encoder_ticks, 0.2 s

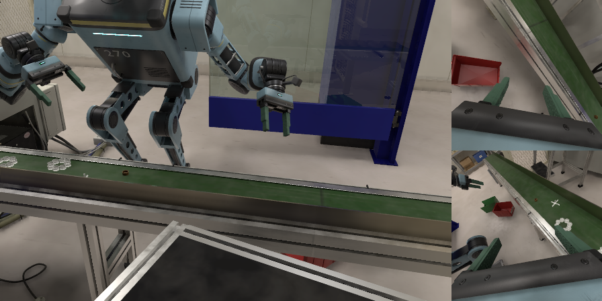R joints 65 38 -21 144 -111 78 -1, 449 -88 567, 23 77 -60, 92 -37 -12, 110. L joints 6 18 60 136 -122 70 21, 358 543 475, 69 15 -71, 54 -76 36, 70. Torso joints 22. Camera 1401 580 912, -88 -16 -44, -19 98 2
2787,2475,1809,3688,789,2940,2038,110,2112,2256,2732,3592,658,2849,2284,70,22

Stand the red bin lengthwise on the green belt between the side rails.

2785,2475,1809,3687,788,2939,2036,110,2159,2239,2687,3570,539,2877,2371,70,23
